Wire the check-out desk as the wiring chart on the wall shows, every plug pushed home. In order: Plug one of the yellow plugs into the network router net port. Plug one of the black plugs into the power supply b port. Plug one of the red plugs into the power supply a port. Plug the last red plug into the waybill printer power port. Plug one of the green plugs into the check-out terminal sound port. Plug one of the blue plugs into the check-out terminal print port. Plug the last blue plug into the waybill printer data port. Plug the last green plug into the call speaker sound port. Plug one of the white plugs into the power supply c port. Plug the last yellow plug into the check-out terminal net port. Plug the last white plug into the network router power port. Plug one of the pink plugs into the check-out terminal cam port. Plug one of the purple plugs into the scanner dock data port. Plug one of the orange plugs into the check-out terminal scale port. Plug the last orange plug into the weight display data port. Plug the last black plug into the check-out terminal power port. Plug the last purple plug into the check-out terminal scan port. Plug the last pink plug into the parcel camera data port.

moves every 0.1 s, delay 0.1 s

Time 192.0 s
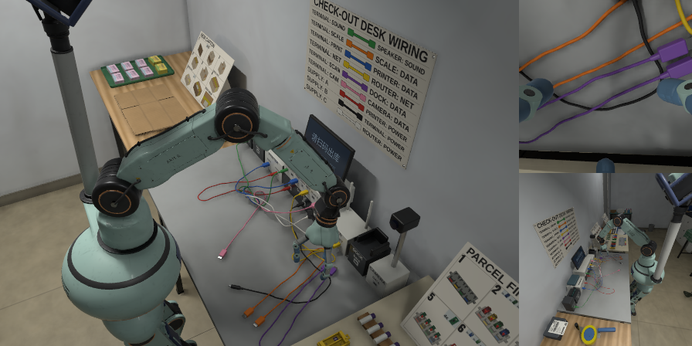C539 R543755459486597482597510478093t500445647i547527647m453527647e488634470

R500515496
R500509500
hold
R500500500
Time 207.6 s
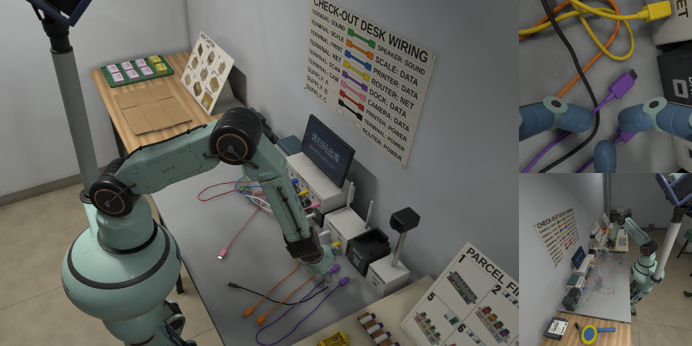C539 R552766463537586534591475466024t500480633i517510632m483510633e488635453

R511510508500512501500
R512510508500512500500
R511512507500510499500
R509515506499506500500
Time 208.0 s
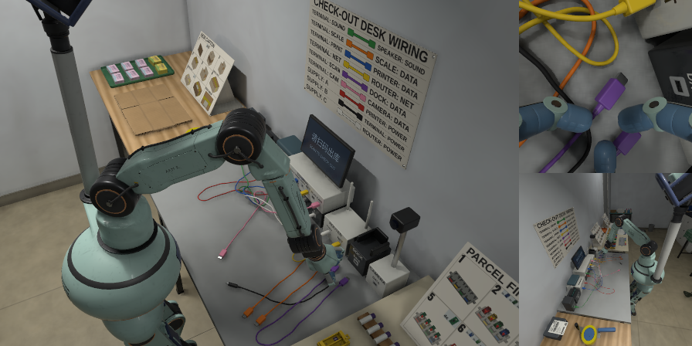C539 R557770467541587527584476451024t500480633i517510632m483510633e490638457

R506514504499503500500
R503511502
R501506500
R501504500
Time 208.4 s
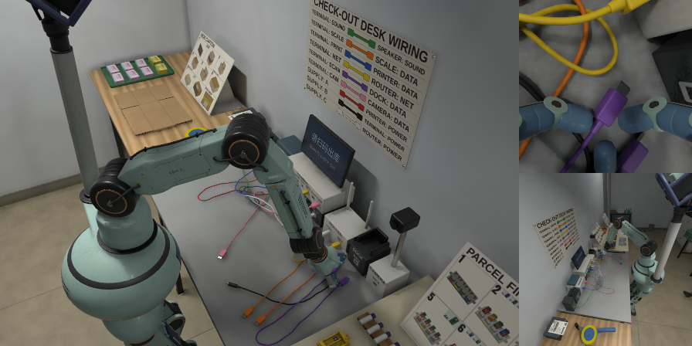C539 R559775468542587525581475447023t500480632i517510632m483510633e493643459

hold
Rt500499501
Rt500505501i496498500m504498500
R501504500
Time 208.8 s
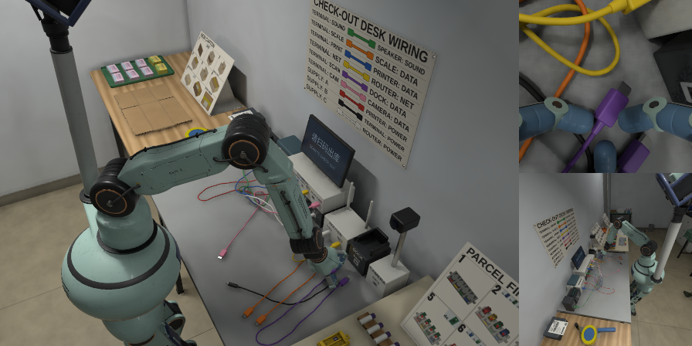C539 R559775468542587525581476447023t500481632i517510632m483510633e493643459

Ri496498500m504498500
R502504500t500505500i496497500m504498500
R502505500i496497500m504498500
Rt500504500i496497500m504497500
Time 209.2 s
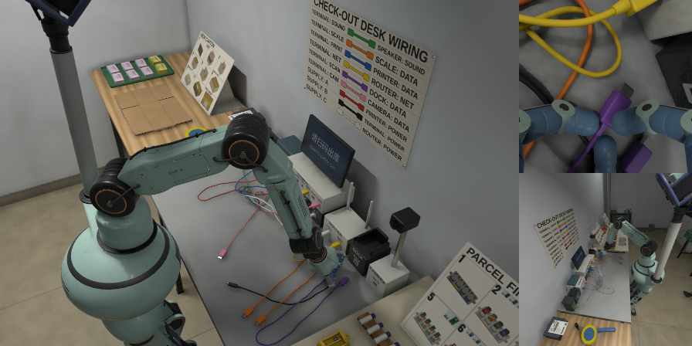C539 R559776468542587525582476447012t500486633i512507633m488507633e493643459

Rt500499500i496497500m504497500
Ri495497500m500500499
Rm500500499
Ri495498500
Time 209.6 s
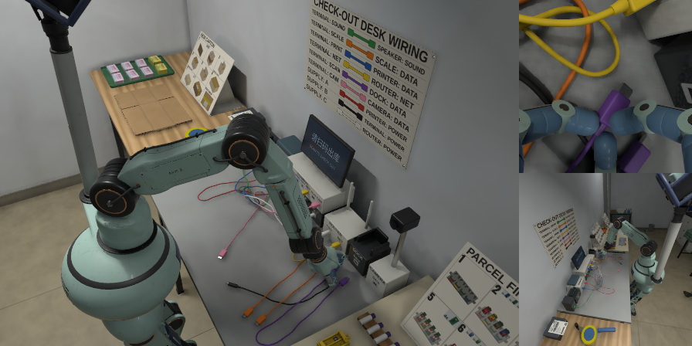C539 R559775468543587525581475447010t500485633i511506633m490506633e493643459

Ri495498500
Ri499500499
Rt500503498i495498497m504498497
Rt500506497i492496495m507496495
R501504500t500507496i490494493m509494493
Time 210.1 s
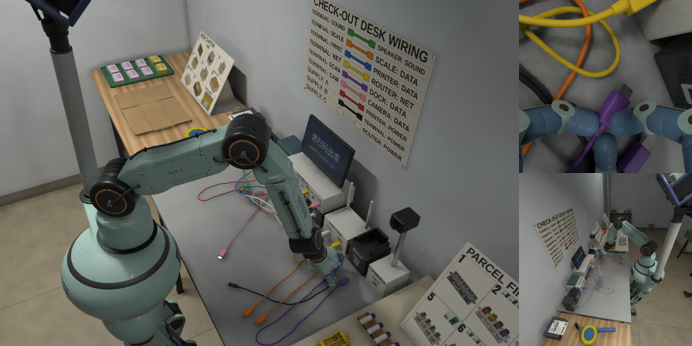C539 R559776468543587525581475447010t500486632i511506632m490507632e493643459

R501501500
R501498499i494497497
R501493500t500505498m507496495
R500490500t500504498i496499499m506497496
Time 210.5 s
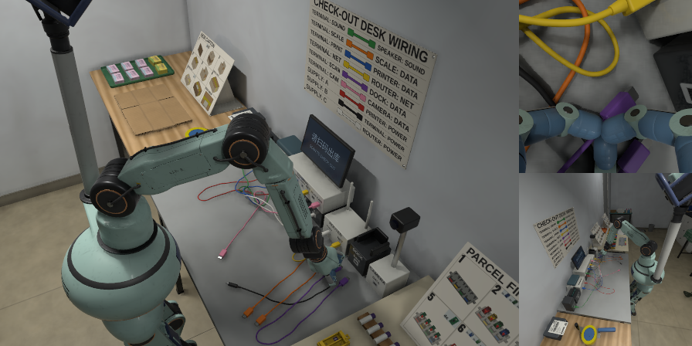C539 R559775468542587525581475447001t500489631i505502628m492505631e493643459

R500487500t500503499i497499500m505497497
R500486499
R500488500m506496497
R500490500t500504498
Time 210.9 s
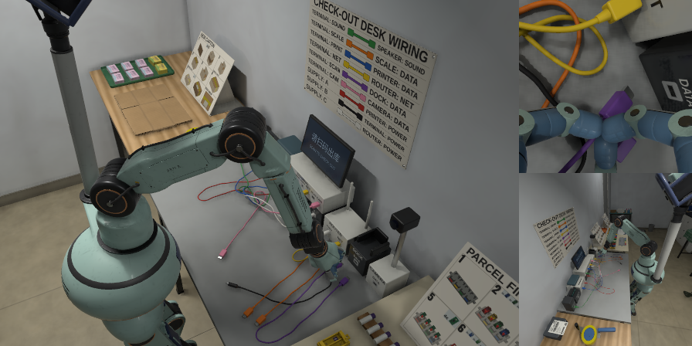C539 R559769468543587525581475447001t500489631i505502630m492505632e491639460

hold
hold
R500500500i496498498
hold
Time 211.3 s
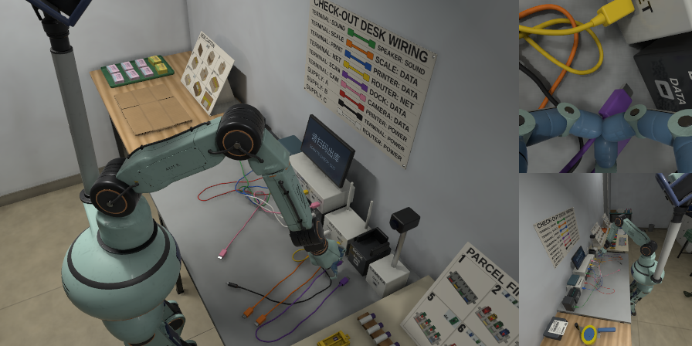C539 R559768468543587525581475447001t500489632i505502630m492505632e490637460

R500500500501501499500
R503501498504504496500
R505502496506507493500
R506503495507508491500
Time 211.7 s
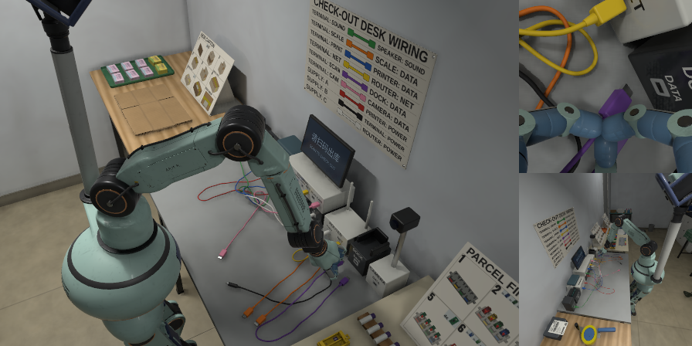C539 R560768468547584526578474443001t500489632i505502630m492505633e490637459

R506505495507509489500
R506505495506508490500t500505497i495498497m507495495
R504504496505506493500t500506497i494498496m508495494
R502503498503504496500t500505497i496498497m507496495
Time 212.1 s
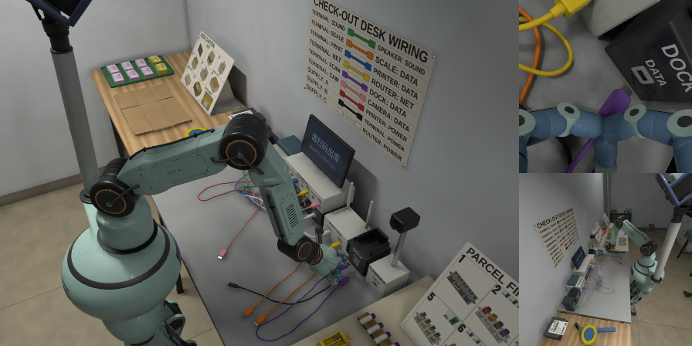C539 R563769466562574528566470432001t500489632i505502631m492505633e492641456

Ri495498497
hold
hold
R501500501
R503500502501500499500
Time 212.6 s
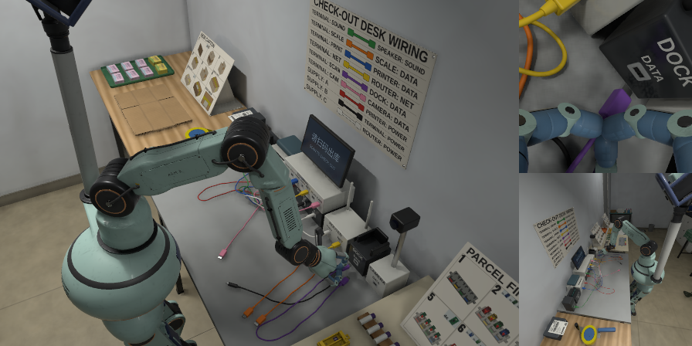C539 R563770466564572527564470429001t500490632i505502631m492505633e493643456

R504500502
R505500502
R505500503501500500500
R504501503
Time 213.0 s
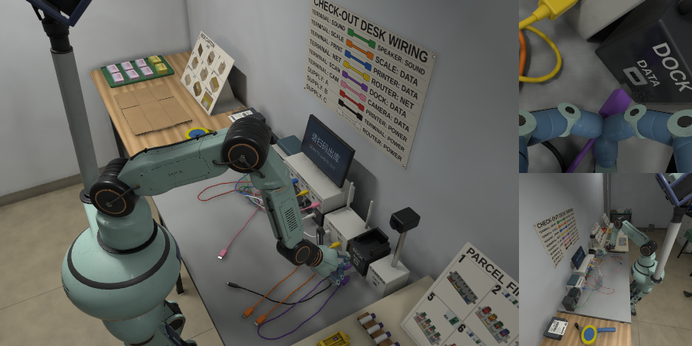C539 R565769466565571528564470429001t500490632i505502631m492505633e493644456

R504500502501500499500
R505500502500500499500
R505500502
R504500502
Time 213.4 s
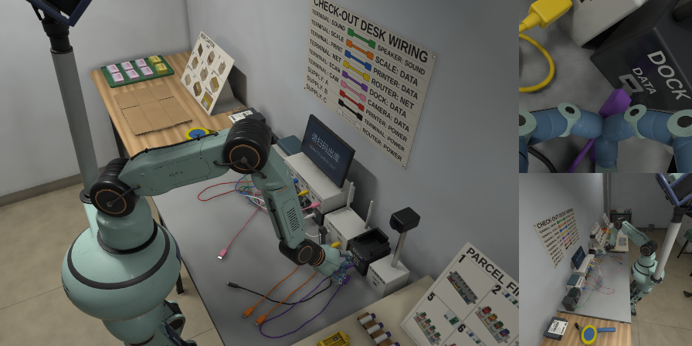C539 R567770468565570529564470429001t500490632i505502631m492505633e494645457

R504500502
R504500503
R505500503
R506500503t500506497i494497497m508495494
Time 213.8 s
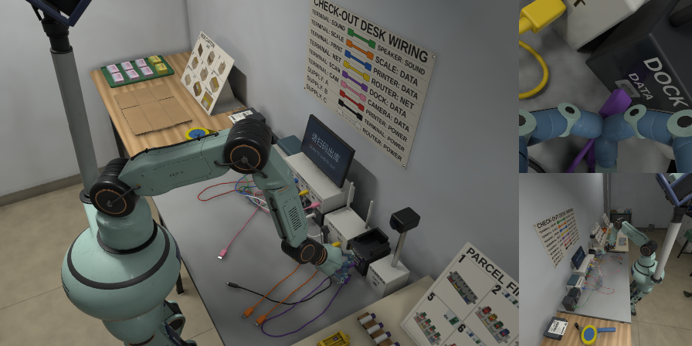C539 R568770468565570528564470429001t500490632i505502631m492505633e494645458

R507500503t500506496i493497496m509494493
R507500504t500507495i493497495
R508500505t500507495m511495492
R509500505
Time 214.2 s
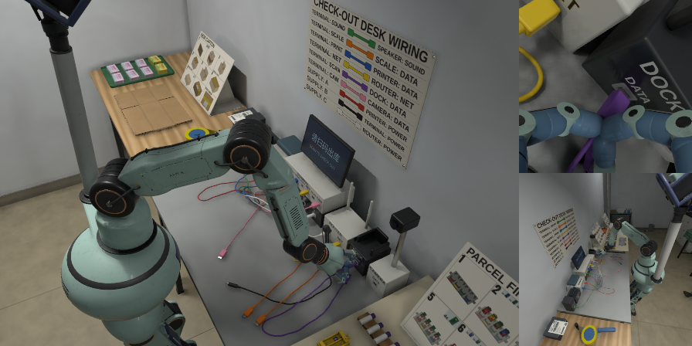C539 R570770469565571528564470429001t500489633i504502630m491504633e494646458

hold
R506500503
hold
hold
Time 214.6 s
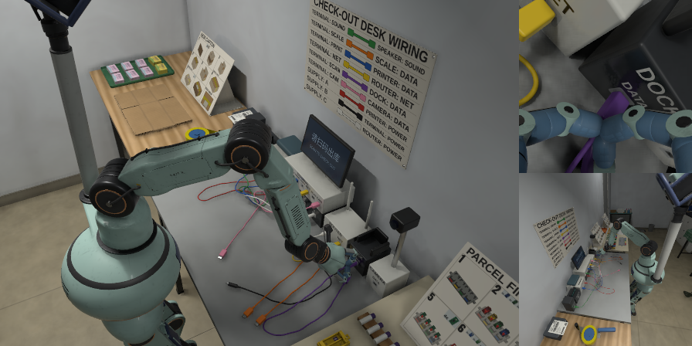C539 R571770469565571528564470429001t500489632i504502630m491504633e494646458

R502500502t500507496i495498497m510496494
R499500500t500503498i500501500m504499497
R497501499t500498500i507505502m498502499
R496501498t500496500i509506502m496503500
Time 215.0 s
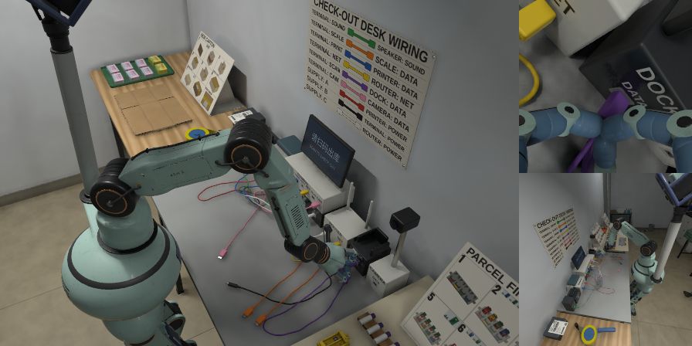C539 R570769469565570528564470429001t500489632i505502630m491505633e494646458

R494500497t500495500m495503500
R493497497t500497500i504502501
R492490496500499501500t500499500m499501500
R491483494499497501500
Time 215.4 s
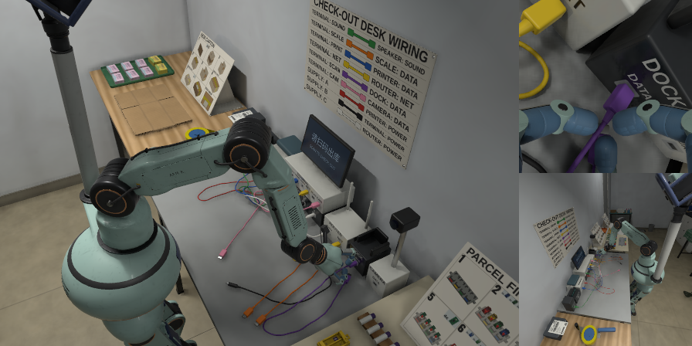C539 R568769468565570529564470429014t500485632i513507632m487508632e494645457

R489480493498493502500
R488480492497489503500
R487480491496486503500
R487481491495485504500
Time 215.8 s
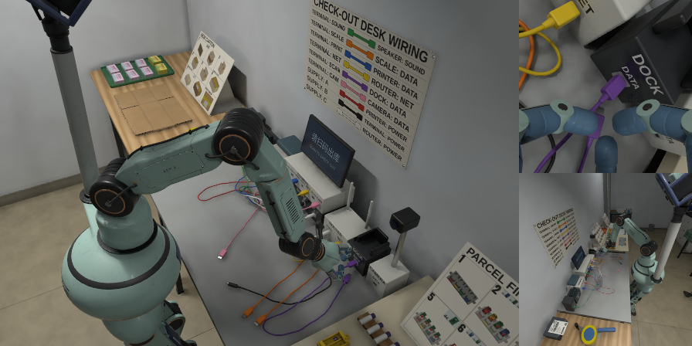C539 R563760465559573533573469439014t500485632i513507632m487508632e489637454

R487482491495484504500
R488483490495483503500
R487485489494482503500
R486487490494483503500t500494500i505503500m494503500
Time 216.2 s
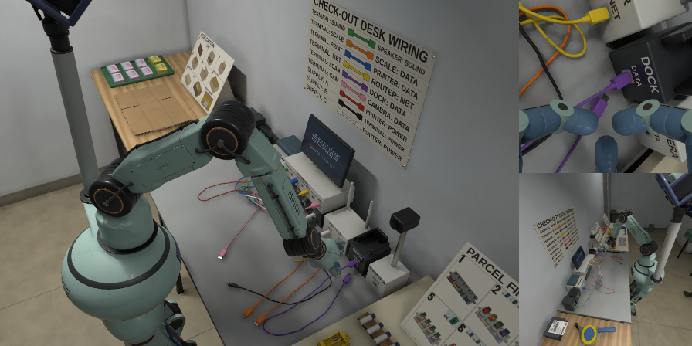C539 R557752461547579540587469461014t500485632i513507632m487508632e484630450

R486489490493483503500t500483501i516509502m484509502
R486491490493483502500t500481507i522513513m478512513
R486493489493483502500t500470514i529517514m472516514
R485494489494483502500t500476512m479512510
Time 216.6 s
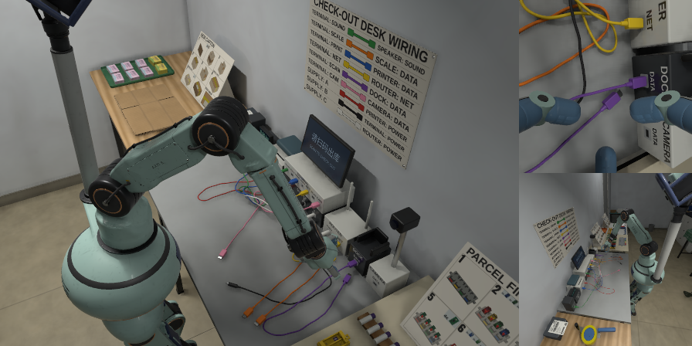C539 R550748456533584542594469488053t500467637i530517641m470518641e480626448

R486496489494483501500t500484506m487507503
R486496490493483500500i505503500
R485497490493483499500
R485499490494483499500t500498499
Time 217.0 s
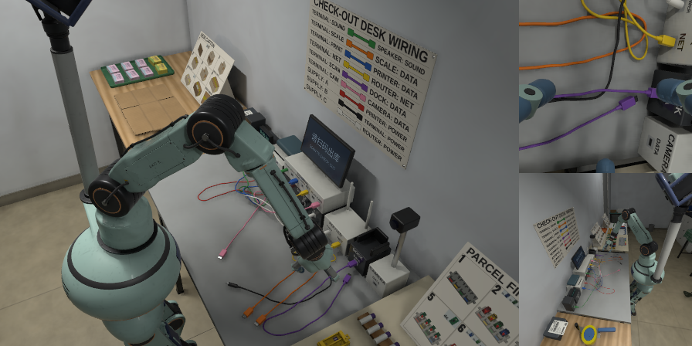C539 R543746452522589540594469515092t500447647i547527647m453527647e478623447

R485500490494483499500
R485500490493484499500
R484501489493483498500
R484502489494483498500
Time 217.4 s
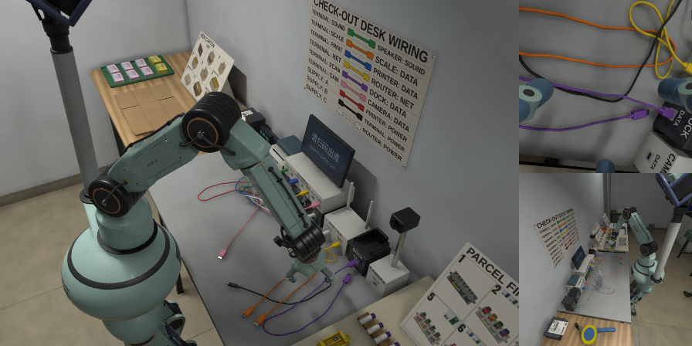C539 R536746447515592536586470541094t500445646i548528646m453527647e476621446

R484503489494483498500
R484504489494484497500
R483505489494484496500
R482507489495483496500
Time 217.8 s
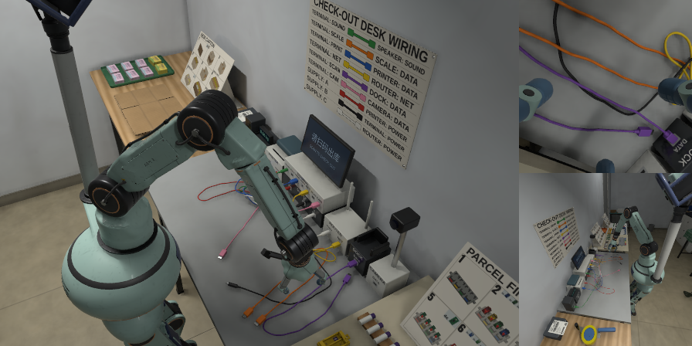C539 R529748442510595531571471564094t500445646i548528646m453527647e474620445

R482510488495483496500
R482513488495484496500
R483514489496485496500
R484516490496487496500
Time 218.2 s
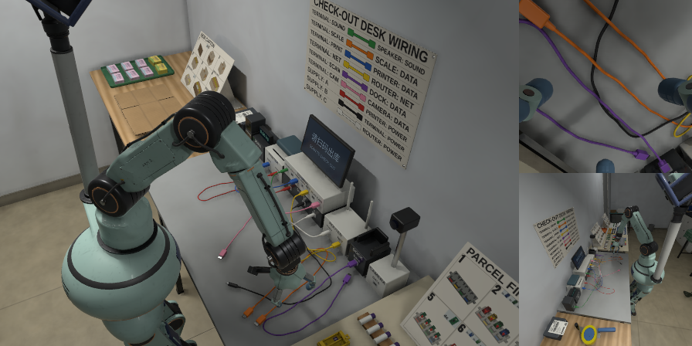C539 R520753436509596526550473582094t500445646i548528646m453527647e472619443

R486517490497490497500
R489518492498493498500
R493517496499496499500
R497514498
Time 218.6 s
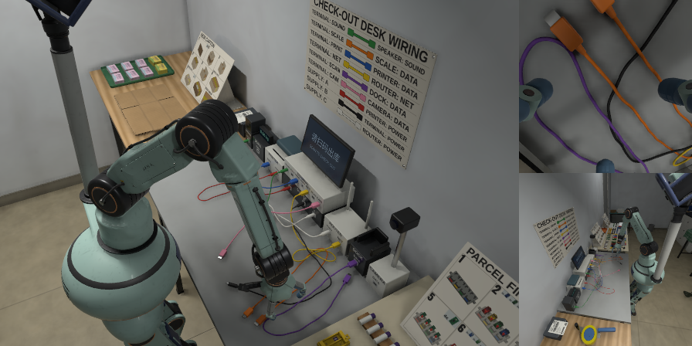C539 R515760433510597524537474589094t500445646i548528646m453527647e474622439

R499509499
hold
hold
hold
R500509501
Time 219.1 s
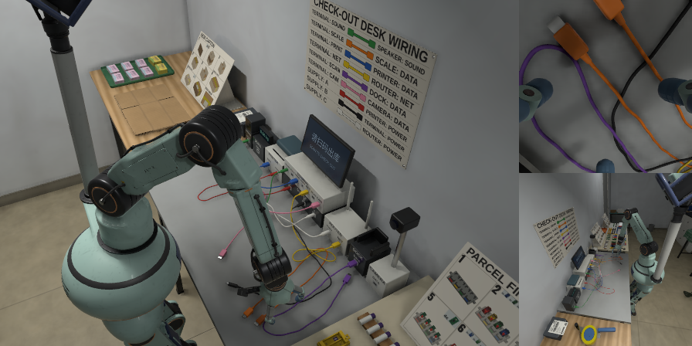C539 R514763432510597524536474590094t500445646i548528646m453527647e475625438

R499516501
R499516500
R500512499
R500507500
